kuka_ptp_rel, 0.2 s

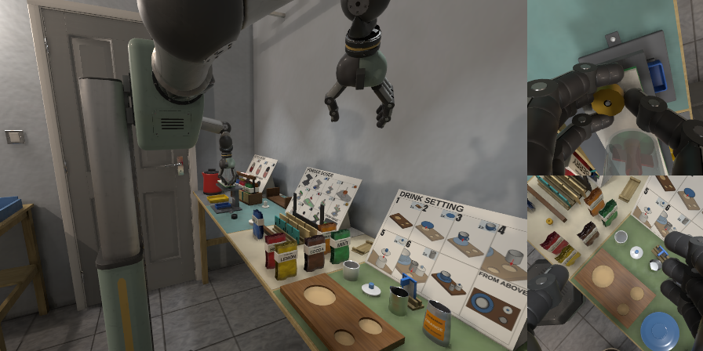R joints 110 103 -77 120 -83 29 162, 413 -422 1322, 45 45 -77, 71 -71 0, 79, tips 0 -49 145, 23 47 146, 0 47 147, -23 48 147. L joints 21 80 -35 99 -75 -10 77, 398 517 983, 3 -2 -100, -91 41 -4, 20, tips 0 16 142, 23 -3 141, 0 -21 146, -23 -7 143. Torso joints 906. Base. Camera -33 -860 1296, 42 89 -19, 90 -43 -1

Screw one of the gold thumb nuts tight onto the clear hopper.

R: PTP_REL {A1 0.01, A2 0.05, A3 0.02, A4 0.02, A5 -0.02, A6 0.03, A7 -0.02}
R: GRIP(79.3)
L: PTP_REL {A1 -0.05, A2 0.07, A3 0.01, A4 0.10, A5 0.06, A6 0.03, A7 0.05}
L: GRIP(1.6)
L: SET_thumb({thumb_x 0.0, thumb_y 5.0, thumb_z 2.9})
L: SET_middle({middle_x 0.0, middle_y -3.3, middle_z 2.1})
